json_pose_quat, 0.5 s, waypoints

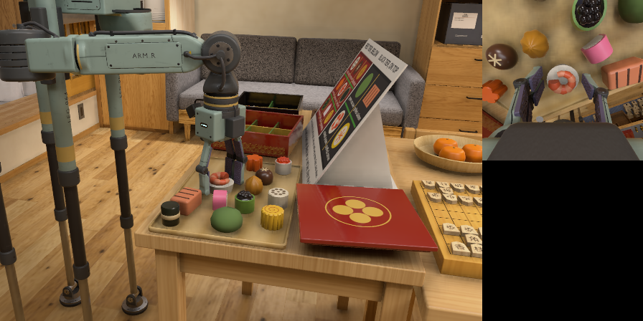R 558 -318 785, -1 0 -100, -51 -86 1, 69. Base. Camera 751 -1067 1133, -18 91 -37, 98 21 2
{"arm": {"position": [0.558, -0.318, 0.785], "rotation": [0.002, 0.965, -0.262, -0.003], "gripper": 0.069}, "base": [0.000, 0.000, 0.000]}

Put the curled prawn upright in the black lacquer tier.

{"arm": {"gripper": 0.051}}
